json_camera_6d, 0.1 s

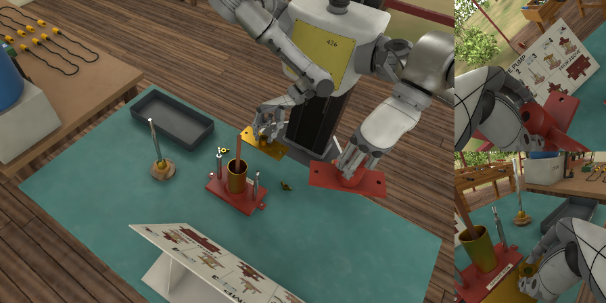R 116 -43 995, -18 95 26, -96 -22 16, 10, tips 16 33 134, 17 70 135, 7 48 68, -11 47 60. L 261 19 649, -1 61 79, 72 -54 43, 43, tips 14 -20 134, 26 -79 136, 7 -80 136, -11 -47 60. Base. Camera 878, 1 -61 -79
{"right": {"position": [0.116, -0.043, 0.995], "rotation": [-0.207, 0.218, -0.954, -0.962, -0.223, 0.158], "gripper": 0.010, "thumb": [0.016, 0.033, 0.134], "index": [0.017, 0.070, 0.135], "middle": [0.007, 0.048, 0.068], "ring": [-0.011, 0.047, 0.060]}, "left": {"position": [0.261, 0.019, 0.649], "rotation": [-0.694, -0.576, 0.433, 0.720, -0.543, 0.432], "gripper": 0.043, "thumb": [0.014, -0.020, 0.134], "index": [0.026, -0.079, 0.136], "middle": [0.007, -0.080, 0.136], "ring": [-0.011, -0.047, 0.060]}, "base": [0.000, 0.000, 0.000]}

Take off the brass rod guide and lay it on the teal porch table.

{"right": {"position": [0.116, -0.015, 1.033], "rotation": [-0.208, 0.221, -0.953, -0.962, -0.223, 0.159], "gripper": 0.000, "thumb": [0.020, 0.067, 0.119], "index": [0.022, 0.039, 0.121], "middle": [0.007, 0.047, 0.068], "ring": [-0.011, 0.046, 0.060]}, "left": {"position": [0.261, 0.017, 0.646], "rotation": [-0.694, -0.576, 0.432, 0.720, -0.543, 0.431], "gripper": 0.028, "thumb": [0.013, -0.056, 0.123], "index": [0.024, -0.061, 0.131], "middle": [0.006, -0.063, 0.130], "ring": [-0.011, -0.046, 0.060]}, "base": [0.000, 0.000, 0.000]}
